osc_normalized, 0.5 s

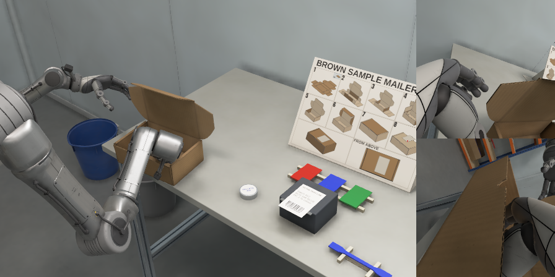R 605 -72 820, 56 12 -82, -6 99 10, 54, tips 13 16 134, 25 85 135, 7 86 135, -12 86 131. L 625 162 958, 11 -86 -50, -99 -13 0, 85, tips 10 0 134, 25 -101 135, 7 -102 135, -11 -102 132. Base. Camera -249 -1177 1846, 56 60 -57, 69 -72 -8

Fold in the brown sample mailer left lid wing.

[-0.001, -0.001, 0.001, 0.000, 0.000, 0.000, -0.03, 0.000, 0.000, 0.000, 0.003, 0.006, 0.002, 0.000, 0.000, 0.000, 0.000, 0.000, 0.000, -0.263, -0.154, -0.043, 0.000, 0.000, 0.000, -0.65, 0.000, 0.000, 0.000, 0.000, 0.000, 0.000, 0.000, 0.000, 0.000, 0.000, 0.000, 0.000, 0.000, 0.000, 0.000]
